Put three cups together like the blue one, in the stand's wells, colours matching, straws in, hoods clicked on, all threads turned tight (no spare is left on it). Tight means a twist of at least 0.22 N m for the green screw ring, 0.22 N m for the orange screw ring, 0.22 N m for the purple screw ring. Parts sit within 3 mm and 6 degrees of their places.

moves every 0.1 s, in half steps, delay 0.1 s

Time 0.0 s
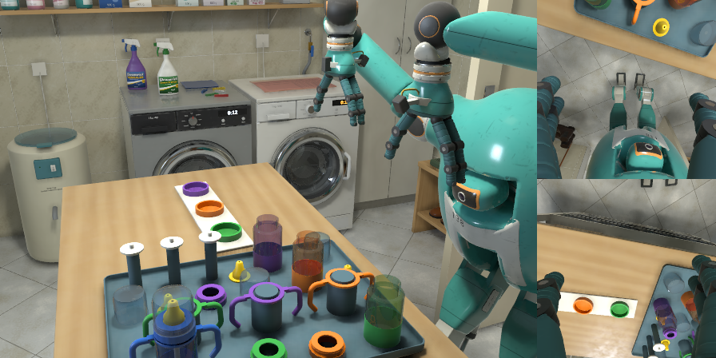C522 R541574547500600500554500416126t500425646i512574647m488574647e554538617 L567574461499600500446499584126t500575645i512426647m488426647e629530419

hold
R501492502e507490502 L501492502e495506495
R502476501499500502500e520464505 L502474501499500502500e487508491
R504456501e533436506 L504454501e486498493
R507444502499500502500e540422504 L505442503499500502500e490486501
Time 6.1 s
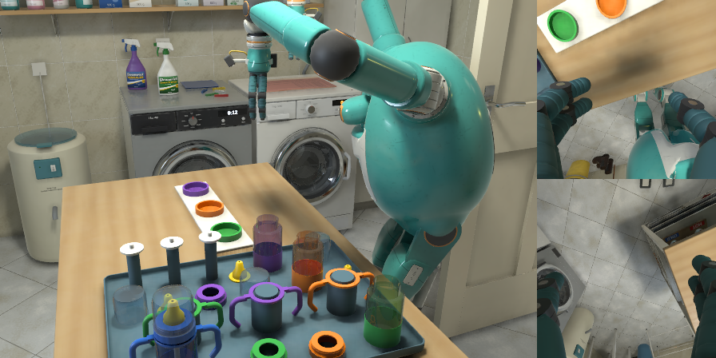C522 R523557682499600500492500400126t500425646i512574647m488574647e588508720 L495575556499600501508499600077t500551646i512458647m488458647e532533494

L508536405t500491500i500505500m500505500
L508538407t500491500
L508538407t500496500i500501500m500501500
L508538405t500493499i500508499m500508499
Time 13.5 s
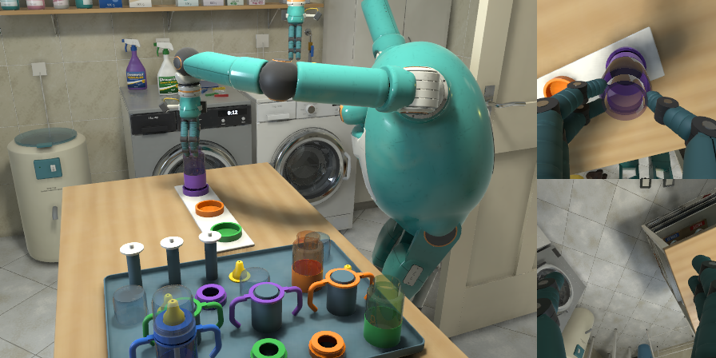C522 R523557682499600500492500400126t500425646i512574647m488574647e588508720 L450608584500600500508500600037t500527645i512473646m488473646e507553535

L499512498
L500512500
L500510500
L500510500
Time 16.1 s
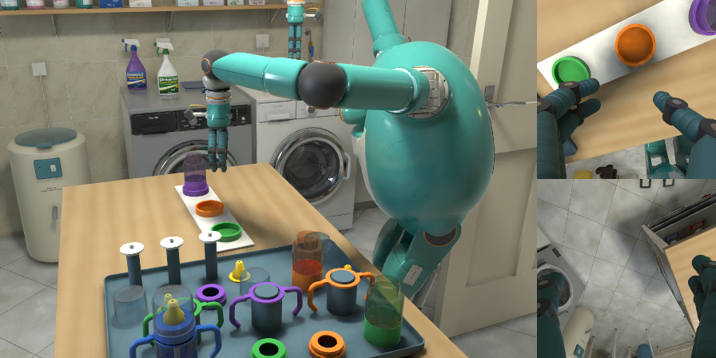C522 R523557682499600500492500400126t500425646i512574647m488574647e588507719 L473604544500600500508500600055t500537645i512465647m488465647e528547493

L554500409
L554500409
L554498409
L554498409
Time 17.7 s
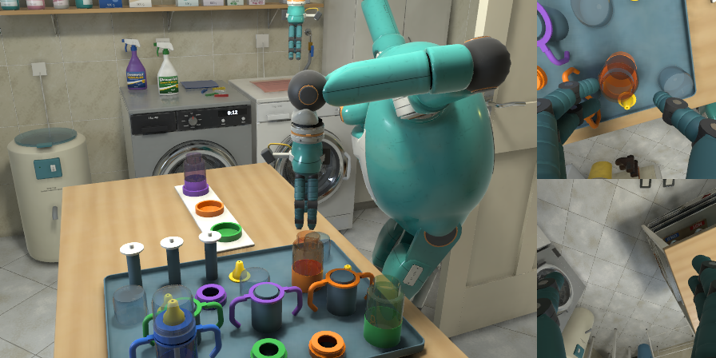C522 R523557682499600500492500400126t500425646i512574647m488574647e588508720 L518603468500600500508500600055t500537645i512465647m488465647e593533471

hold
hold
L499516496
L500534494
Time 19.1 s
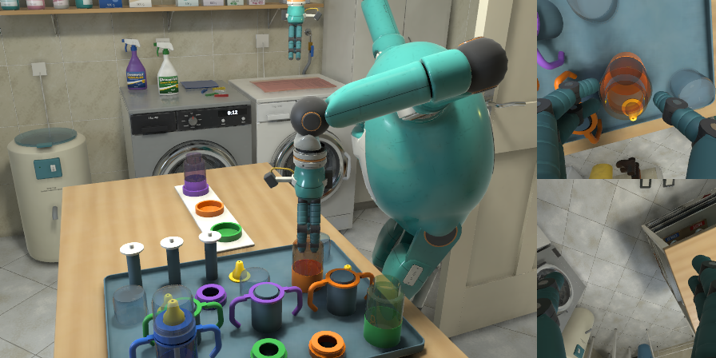C522 R523557682499600500492500400126t500425646i512574647m488574647e588508720 L518614467500600500508500600054t500536645i512465647m488466647e591534471

L501498502t500491500i500508500m500508500
Lt500496499i500503499m500503499
Lt500492498i500505499m500506499
Lt500487496i500509497m500510497
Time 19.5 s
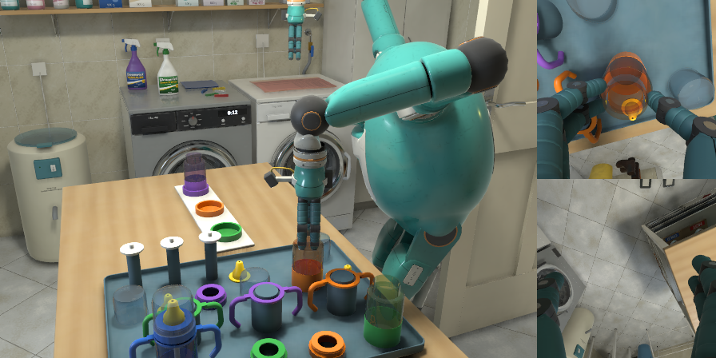C522 R523557682499600500492500400126t500425646i512574647m488574647e588508720 L518614467500600500508500600040t500529645i512472646m488472646e591534471

Li500510498
Lt500488497i500510498m500511498
L499498502
L491486513
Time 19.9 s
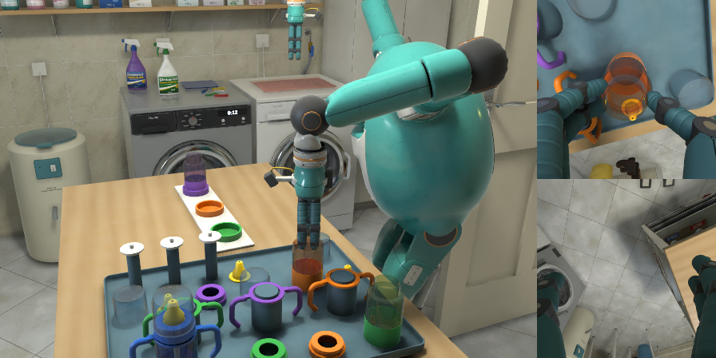C522 R523557682499600500492500400126t500425646i512574647m488574647e588508720 L518613467500600500508500600037t500527645i512474646m488473646e591534471

L479474530
L463476555
L450482575
L442486584
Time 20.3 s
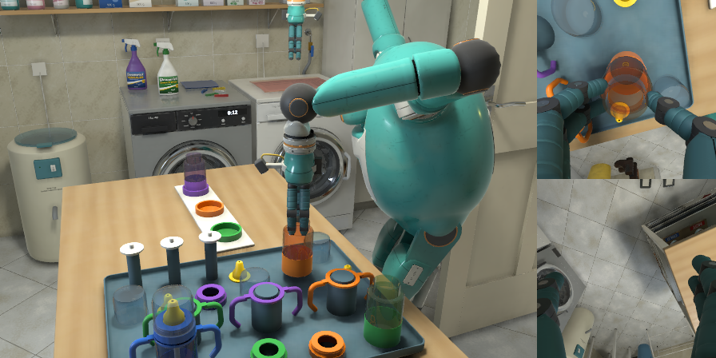C522 R524557682499600500492500400126t500425646i512574647m488574647e588508720 L512609476500600500508500600037t500528645i512474646m488473647e587535470

L442488586
L443488588
L441490588
L440492586
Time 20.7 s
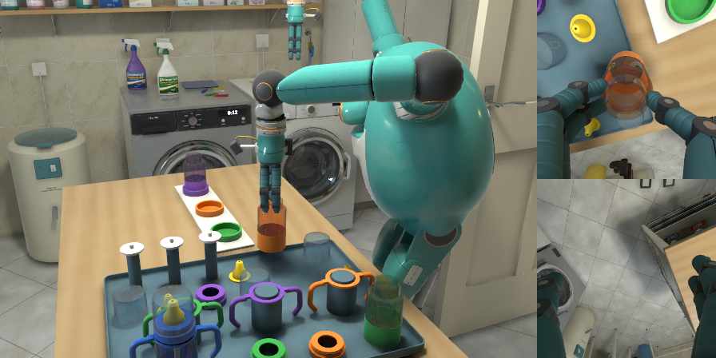C522 R523557682499600500492500400126t500425646i512574647m488574647e588508720 L500606495500600500508500600037t500528645i512474646m488473647e572539470

L441492588e413516523
Re500500500 L442494586e415510531
L440496586
L443506588
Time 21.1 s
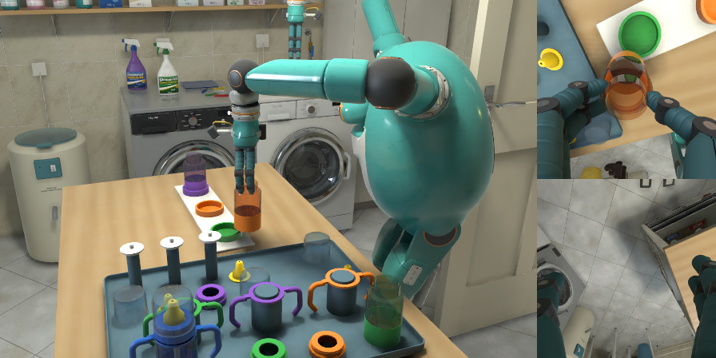C522 R523557682499600500492500400126t500425646i512574647m488574647e588507719 L487605515500600500508500600037t500528645i512474646m488473647e554542475

L439496589
L441500588
L443500588
L446500585
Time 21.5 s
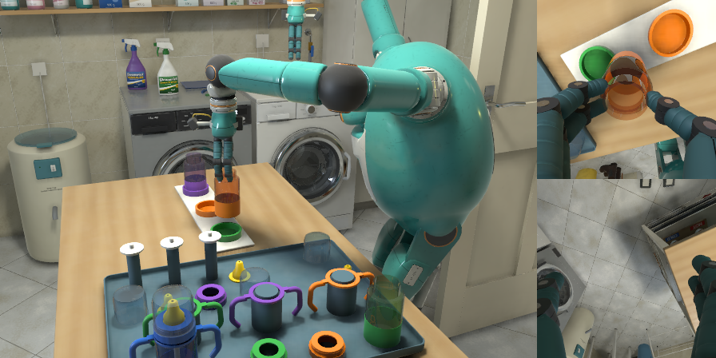C522 R523557682499600500492500400126t500425646i512574647m488574647e588508720 L474605534500600500508500600037t500528645i512474646m488473647e535547486

L448500578
L458500561e455500556
L472500543
L485500523
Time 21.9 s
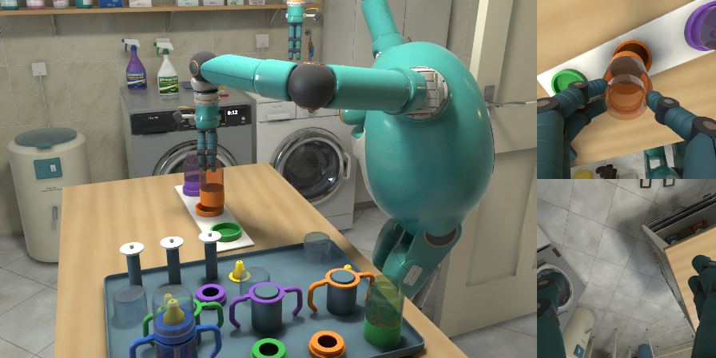C522 R523557682499600500492500400126t500425646i512574647m488574647e588508720 L463605550501600500508500600037t500528645i512474646m488473647e521548502

hold
hold
hold
hold
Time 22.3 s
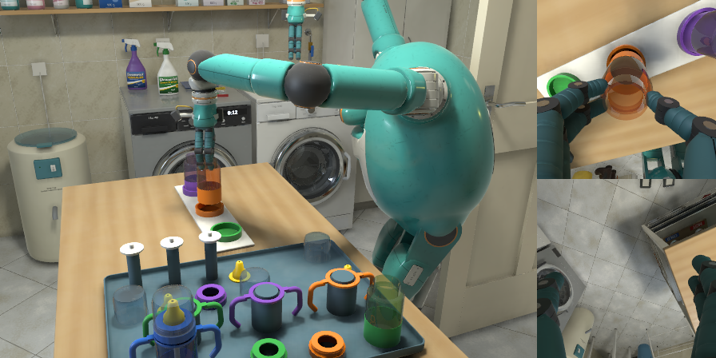C522 R523557682499600500492500400126t500425646i512574647m488574647e588508720 L463605551500600500508500600037t500528645i512474646m488473647e520548503

hold
L500502500
L499506498
L499510498
L500512500
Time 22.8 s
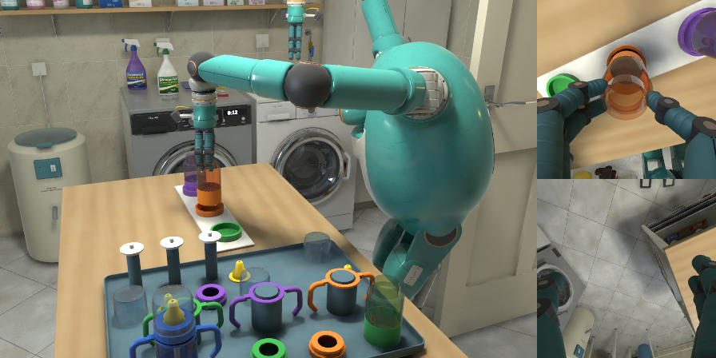C522 R523557682499600500492500400126t500425646i512574647m488574647e588508720 L463606551500600500508500600037t500528645i512474646m488473647e520549502

L500512500
L500512500
L500512500
L500510500
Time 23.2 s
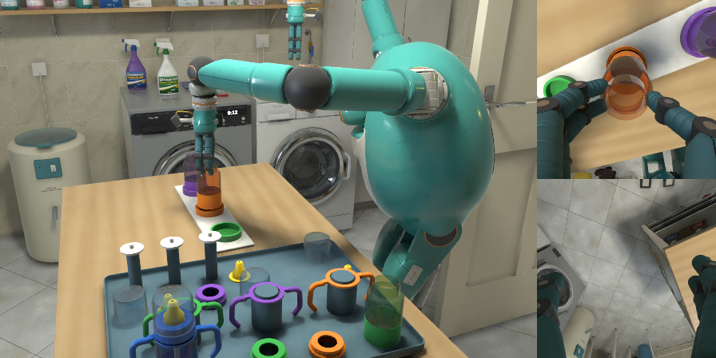C522 R523557682499600500492500400126t500425646i512574647m488574647e588508720 L463608551500600500508500600037t500528645i512474646m488473647e520550502

L500510500
L500512500
L500512500
L500510500
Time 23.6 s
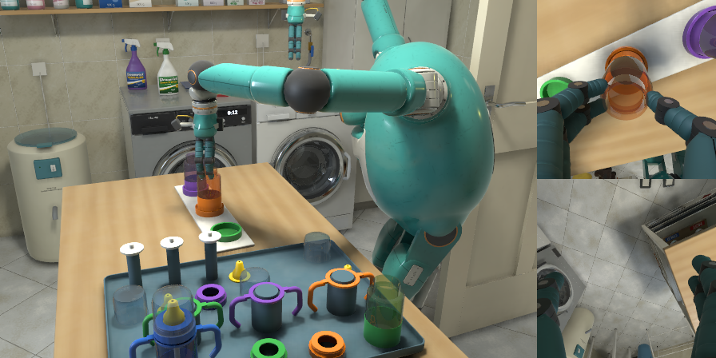C522 R523557682499600500492500400126t500425646i512574647m488574647e588508720 L463611551500600500508500600037t500528645i512474646m488473647e520551502

L500510500
hold
L500502500
hold
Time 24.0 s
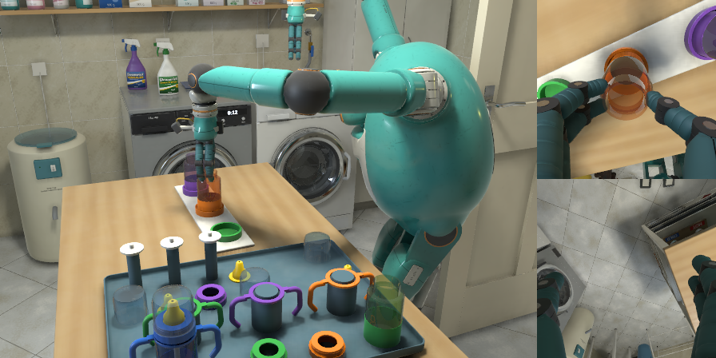C522 R523557682499600500492500400126t500425646i512574647m488574647e588508720 L463613551500600500508500600037t500528645i512474646m488473647e520552502

hold
L500502500t500493498i500505499m500506498
L500504500t500499500i500501500m500501500
Lt500501500i500499500m500499500
L502502499t500502500i500497500m500497500
L502494499t500503500i500496500m500496500
L501484498t500507500i500492500m500492500
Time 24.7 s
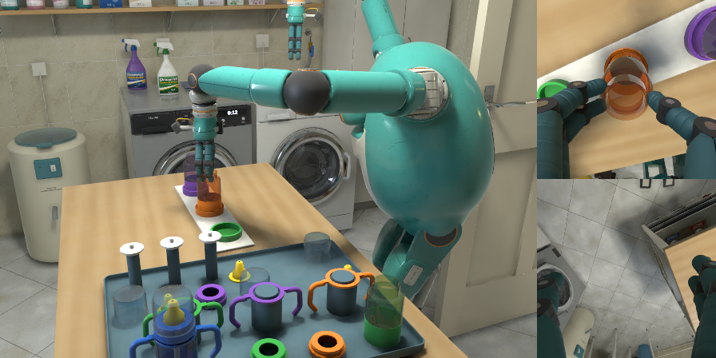C522 R523557682499600500492500400126t500425646i512574647m488574647e588508720 L463613551500600500508500600041t500530645i512472646m488471647e520552502

L504468493
L514460482
L530466457500498500500m500498500
L546480432500494500500
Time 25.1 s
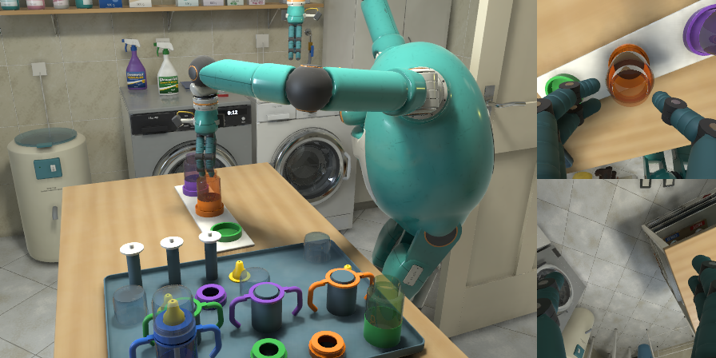C522 R523557682499600500492500400126t500425646i512574647m488574647e588508720 L464607549500600500508500600054t500536645i512465646m488465647e521549500

L558492416500494500500
L561496411500494500500
L563498409499494498500
L563500409499496498500
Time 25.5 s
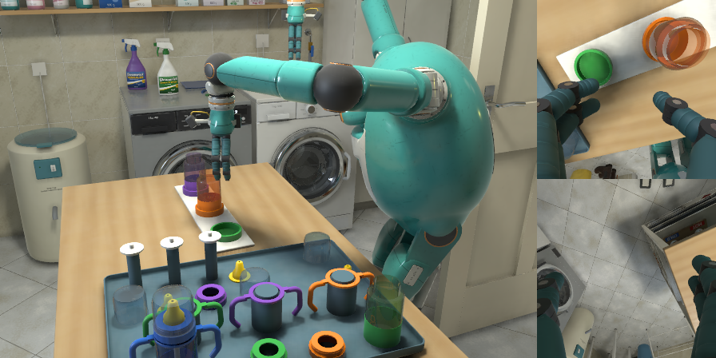C522 R523557682499600500492500400126t500425646i512574647m488574647e588508720 L476604532499600500504500600055t500536645i512465646m488465647e535546486

L563500409499496498500
L561498411500494500500
L563498411500494500500
L563498411500494500500
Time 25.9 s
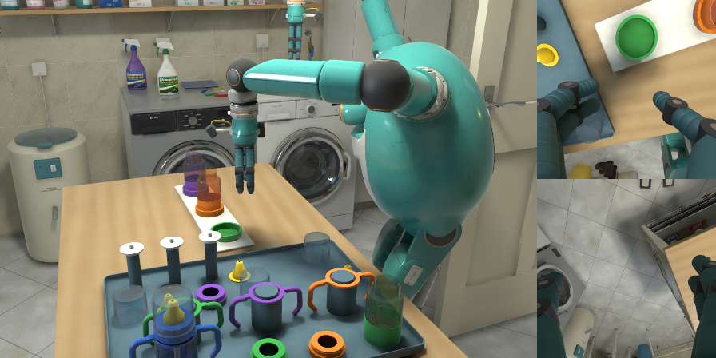C522 R523557682499600500492500400126t500425646i512574647m488574647e588508720 L489604512500600500500500600055t500536645i512465646m488465647e555543475

L563500409499494498500
L561500409501494498500
L563498409
L561498411500496500500
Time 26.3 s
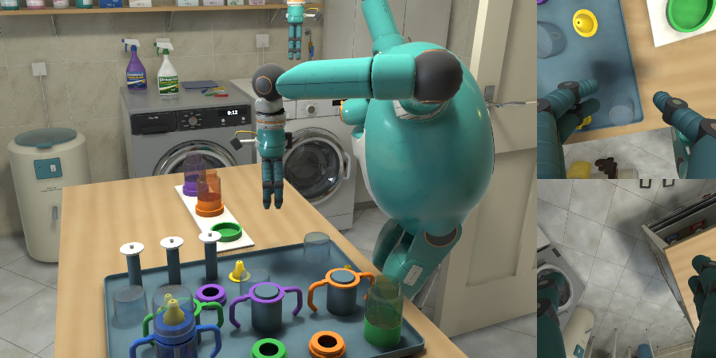C522 R523557682499600500492500400126t500425646i512574647m488574647e588508720 L503604492500600500496500600055t500536645i512465646m488465647e575538470

L561500411500494500500e573484501
L563498411500494500500e567490503
L563498411500494500500
L563500409499494498500
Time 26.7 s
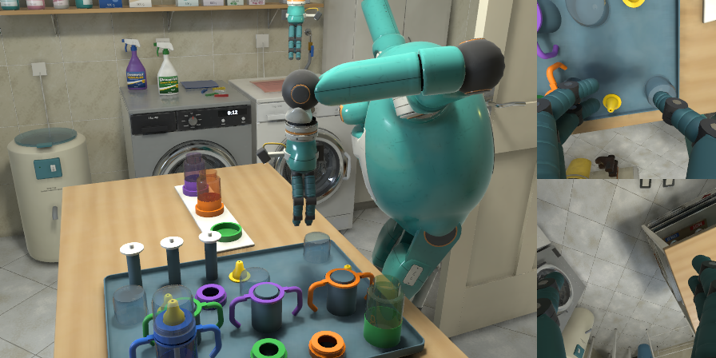C522 R523557682499600500492500400126t500425646i512574647m488574647e588507720 L516603473499600501492499600055t500536645i512465646m488465647e591534470

L561498411499494498500
L561498411498494501500
L561500411498494501500
L561500411500494500500
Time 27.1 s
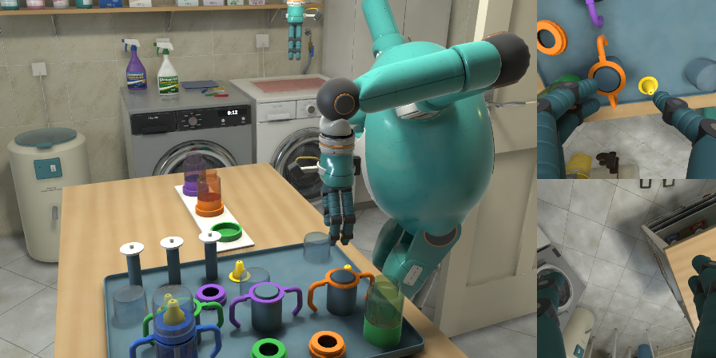C522 R523557682499600500492500400126t500425646i512574647m488574647e588507719 L530603452500600500487500599055t500536645i512465646m488465647e602532473

L560500414500496500500e517506502
L555498419499496498500e513508501
L543498437499496498500
L530498457
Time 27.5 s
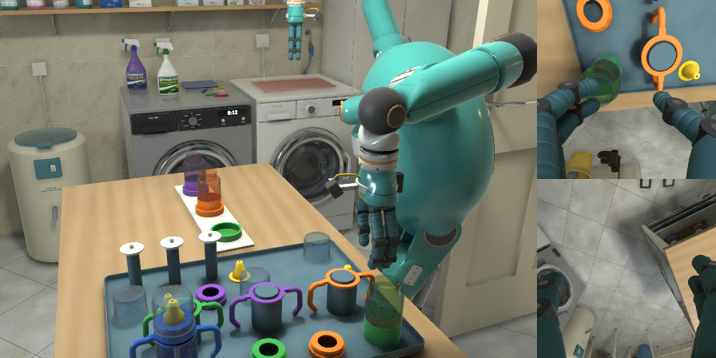C522 R523557682499600500492500400126t500425646i512574647m488574647e588508720 L543603433500600501484499599055t500536645i512465646m488465647e605532473

L515500479498498501500
L504500493
hold
hold
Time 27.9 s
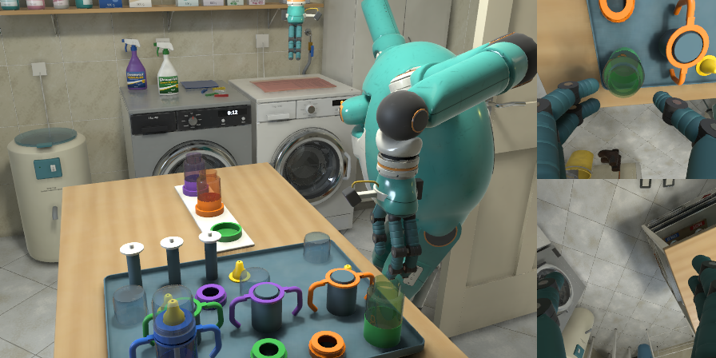C522 R523557682499600500492500400126t500425646i512574647m488574647e588508720 L547603427500600500482500598055t500536645i512465646m488465647e606532473

L498516499
L497534495
L497540497
L498538499
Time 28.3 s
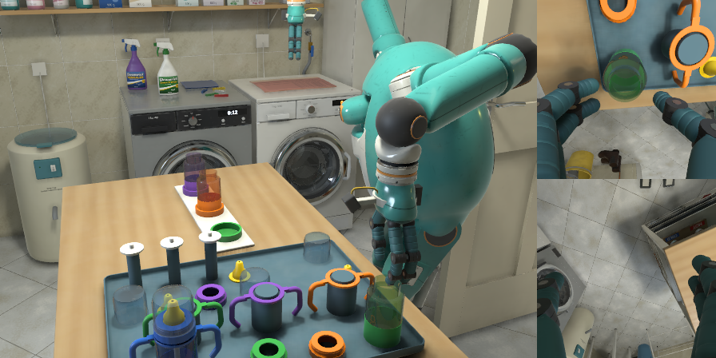C522 R523557682499600500492500400126t500425646i512574647m488574647e588508720 L547607427500600500482500598055t500536645i512465646m488465647e605533473

L500530500
L500522500
L500512500
hold
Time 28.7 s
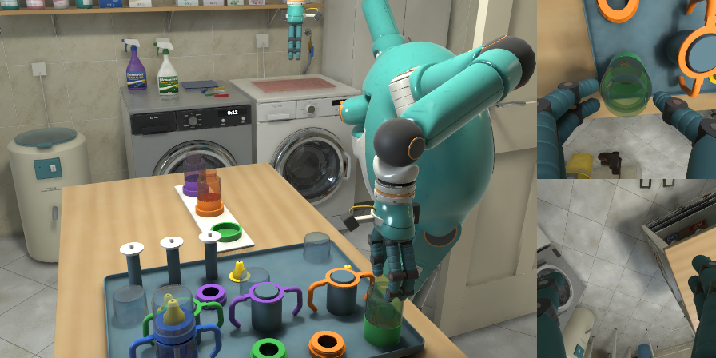C522 R523557682499600500492500400126t500425646i512574647m488574647e588508720 L547613427500600500482500598055t500536645i512465646m488465647e603534472

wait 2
L501500502t500492500i500508500m500508500
Lt500488500i500512500m500512500
Lm500511500
Lt500496500i500503500m500503500
